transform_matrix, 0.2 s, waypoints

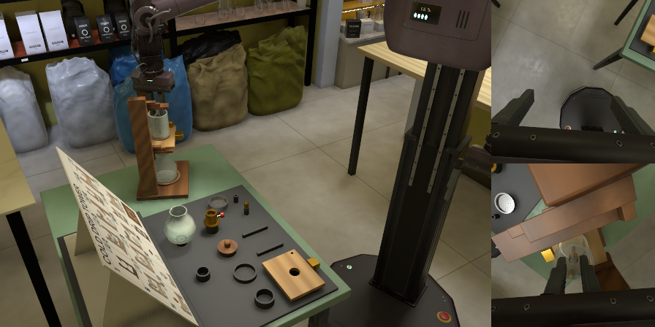R 387 -673 253, 0 1 -100, 47 -88 -1, 19. L 255 198 255, 34 -1 -94, 0 -100 1, 110. Base. Camera 1144 289 866, -64 -53 -56, -63 77 0
right matrix: 0.885 0.466 0.003 0.387 0.466 -0.885 0.012 -0.673 0.009 -0.009 -1.000 0.253; gripper: 0.019
left matrix: 0.940 -0.004 0.341 0.255 -0.001 -1.000 -0.007 0.198 0.341 0.006 -0.940 0.255; gripper: 0.110
base: 0.000 0.000 0.000

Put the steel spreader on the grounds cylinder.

right matrix: 0.885 0.466 -0.002 0.387 0.466 -0.885 0.002 -0.673 -0.001 -0.003 -1.000 0.275
left matrix: 0.944 -0.004 0.329 0.254 -0.002 -1.000 -0.007 0.198 0.329 0.006 -0.944 0.255
